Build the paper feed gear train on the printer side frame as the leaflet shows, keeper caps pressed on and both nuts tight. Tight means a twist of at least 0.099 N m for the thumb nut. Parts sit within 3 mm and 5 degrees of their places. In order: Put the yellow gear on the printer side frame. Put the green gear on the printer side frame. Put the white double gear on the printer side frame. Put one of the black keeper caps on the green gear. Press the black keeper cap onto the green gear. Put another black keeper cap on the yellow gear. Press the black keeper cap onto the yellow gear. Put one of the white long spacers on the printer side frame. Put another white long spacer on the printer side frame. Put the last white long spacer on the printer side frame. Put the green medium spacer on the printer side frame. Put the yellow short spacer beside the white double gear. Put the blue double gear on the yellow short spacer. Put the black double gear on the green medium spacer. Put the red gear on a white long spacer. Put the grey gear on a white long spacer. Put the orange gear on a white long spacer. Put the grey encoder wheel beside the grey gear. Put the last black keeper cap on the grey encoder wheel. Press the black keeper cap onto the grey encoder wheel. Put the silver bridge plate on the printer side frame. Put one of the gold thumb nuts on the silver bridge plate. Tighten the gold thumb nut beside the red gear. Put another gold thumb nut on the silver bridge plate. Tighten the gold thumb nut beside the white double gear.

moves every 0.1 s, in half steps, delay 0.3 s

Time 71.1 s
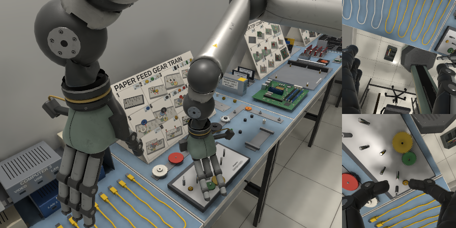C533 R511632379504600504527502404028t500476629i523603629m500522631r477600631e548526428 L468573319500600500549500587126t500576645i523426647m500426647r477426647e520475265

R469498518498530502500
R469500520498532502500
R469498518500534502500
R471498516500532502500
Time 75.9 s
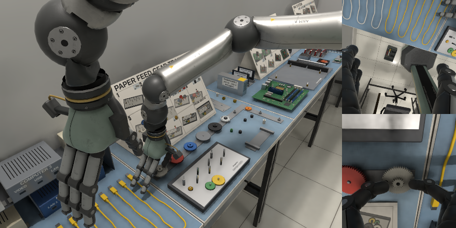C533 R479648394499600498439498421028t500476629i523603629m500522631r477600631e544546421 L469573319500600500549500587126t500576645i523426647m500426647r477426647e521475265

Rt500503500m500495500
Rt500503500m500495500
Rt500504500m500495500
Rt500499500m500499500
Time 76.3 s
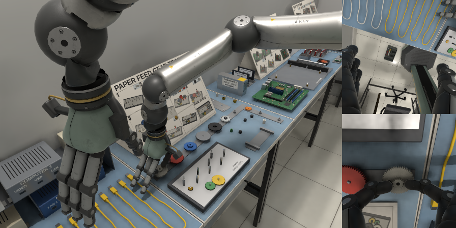C533 R479648394499600499439498421017t500481629i523603629m500516631r477599632e544546421 L469573319500600500549500587126t500576645i523426647m500426647r477426647e521475265

R504500502t500501499i500498502m500496498r500502498
Rt500502498i500495505m500495496r500498501
Ri500494505m500495497r500496503
Rt500504499i500493505m500494498r500495504
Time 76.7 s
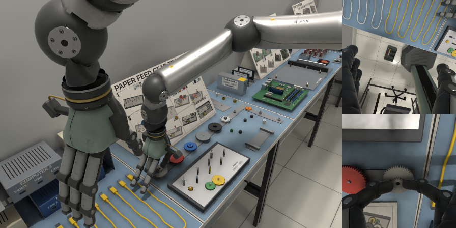C533 R479648394499600499439498421013t500482629i523602629m500512631r477599632e544546421 L469572319500600500549500587126t500576645i523426647m500426647r477426647e521475265

Ri500494505m500495498
Ri500493505r500499501
Ri500493504
Ri500496503
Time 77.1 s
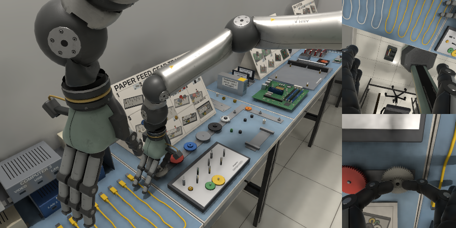C533 R479648394499600499439498421011t500483629i523595635m500512630r477592638e544546421 L469573319500600500549500587126t500576645i523426647m500426647r477426647e521475265

Ri500496503
Ri500495503
Ri500499500
hold
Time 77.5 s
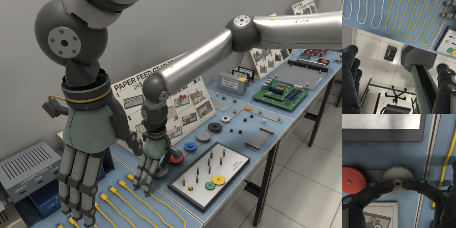C533 R479648394499600499439498421011t500483629i523590639m500512631r477592638e544546421 L469573319500600500549500587126t500576645i523426647m500426647r477426647e521475265

Ri500499500
hold
Ri500495503
hold
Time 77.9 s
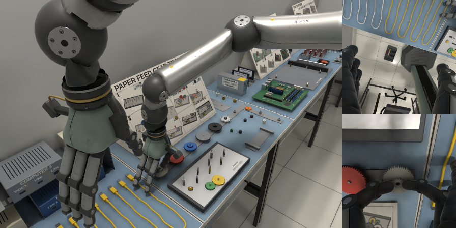C533 R479648394499600499439498421011t500483629i523588640m500512631r477592638e544546421 L469573319500600500549500587126t500576645i523426647m500426647r477426647e521475265

hold
R504498500
R504496500
R504492500
R504490500
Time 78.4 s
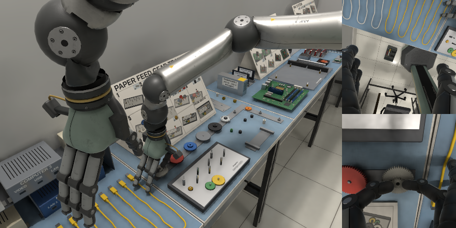C533 R480648394499600499439498421011t500483629i523583643m500512631r477592638e544546421 L469573319500600500549500587126t500576645i523426647m500426647r477426647e521475265

R504486500
R504484500
R504482500
R504484500
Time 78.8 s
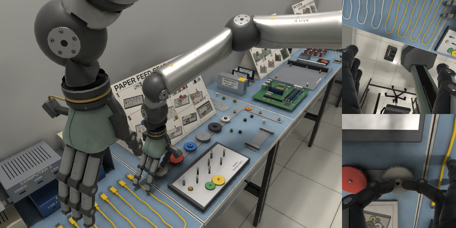C533 R480647394499600499439498421011t500483629i523583643m500512631r477592638e544545422 L468573319500600500549500587126t500576645i523426647m500426647r477426647e521475265

R502488502
R502492502
R502494502
hold
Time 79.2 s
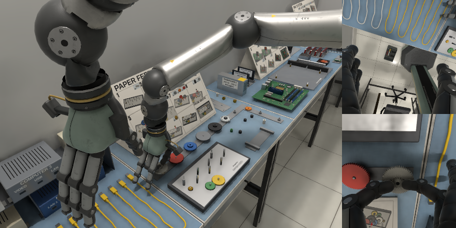C533 R480644394499600499439498421011t500483629i523583643m500512631r477592638e544544422 L469572319500600500549500587126t500576645i523426647m500426647r477426647e521475265

hold
hold
R502498502
R502496502
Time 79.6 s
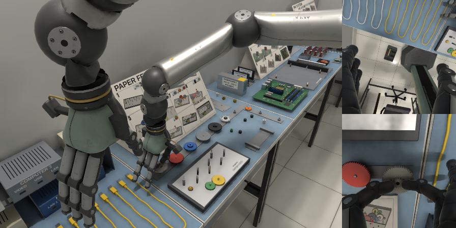C533 R480643394499600499439498421011t500483629i523583643m500512631r477592638e544543422 L469573319500600500549500587126t500576645i523426647m500426647r477426647e521475265

R504494500
R504492500
R504492500
R506490500
R506490500
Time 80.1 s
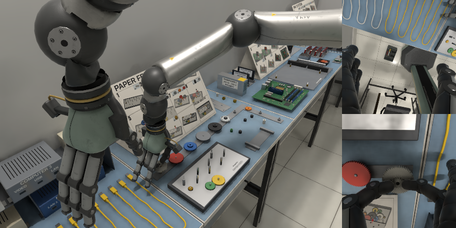C533 R480642394499600499439498421011t500483629i523583643m500512631r477592638e544543422 L469573319500600500549500587126t500576645i523426647m500426647r477426647e521475265

R504488500
R504486500
R504484500
R504486500
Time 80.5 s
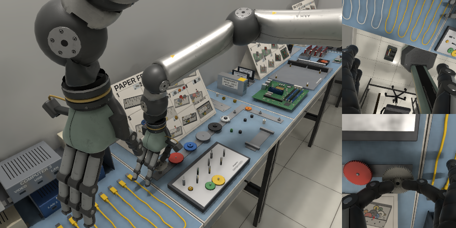C533 R480641394499600499439498421011t500483629i523583643m500512631r477592638e544542423 L469573319500600500549500587126t500576645i523426647m500426647r477426647e521475265

R504484500
R504484498
R506482498500496500500
R508482498500490500500
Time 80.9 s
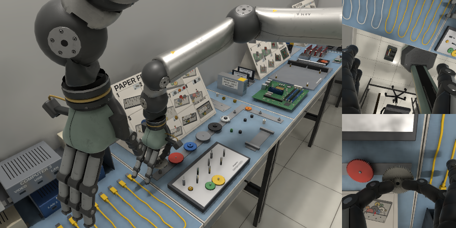C533 R480638394499600499439498421011t500483629i523583643m500512631r477592638e544540423 L469573319500600500549500587126t500576645i523426647m500426647r477426647e521475265

R510480497500486500500
R512480495500484500500
R514482493500482498500
R518486493500480498500
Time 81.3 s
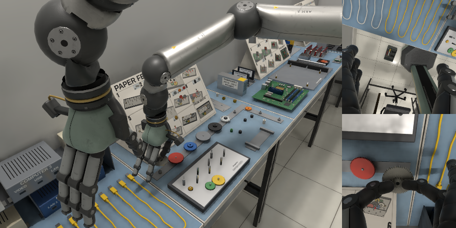C533 R481635393499600499443498418011t500483629i523583643m500512631r477592638e545538424 L469573319500600500549500587126t500576645i523426647m500426647r477426647e521475265

R519488491500478500500e502482500
R519490491502476500500
R521494491502474498500
R523496491500472498500
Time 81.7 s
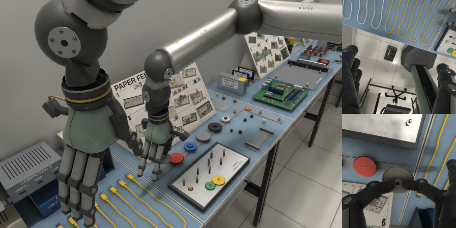C533 R484631391500600499457499410011t500483629i523583643m500512630r477592638e546533425 L468573319500600500549500587126t500576645i523426647m500426647r477426647e521475265

R523498491500470498500
R523498491500470500500
R525496490500468500500
R525496490502466498500t500503497m500496498
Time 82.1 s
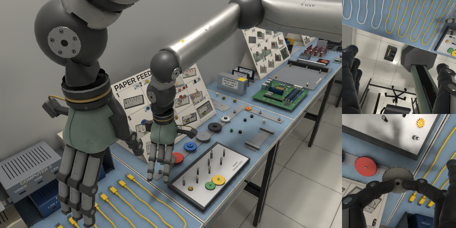C533 R487630389501600499474500403011t500483629i523583643m500512630r477592638e546531426 L469572319500600500549500587126t500576645i523426647m500426647r477426647e521476265

R523496491502466498500
R523498489500466498500
R523498489500468500500
R523498491502468500500
